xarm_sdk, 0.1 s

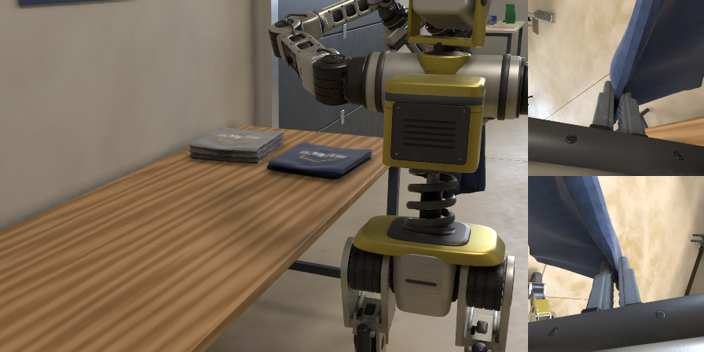R 365 -32 1236, 41 -50 -76, 45 -62 64, 8. L 549 102 1235, 35 -54 -76, -45 61 -65, 7. Base. Camera -1346 -136 1457, 90 34 -29, 35 -94 -1
right.set_servo_cartesian([365.5, -31.8, 1235.6, 139.9, -1.8, 37.7])
right.set_gripper_position(60)
left.set_servo_cartesian([549.3, 101.9, 1235.0, -139.6, -1.6, -145.0])
left.set_gripper_position(51)
base.move(0.0, 0.0, 0.0)

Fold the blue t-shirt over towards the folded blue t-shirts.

right.set_servo_cartesian([366.4, -31.7, 1235.4, 139.9, -1.7, 37.7])
right.set_gripper_position(61)
left.set_servo_cartesian([550.3, 101.8, 1235.2, -139.7, -1.6, -145.2])
left.set_gripper_position(31)
base.move(44.1, 0.0, 0.0)
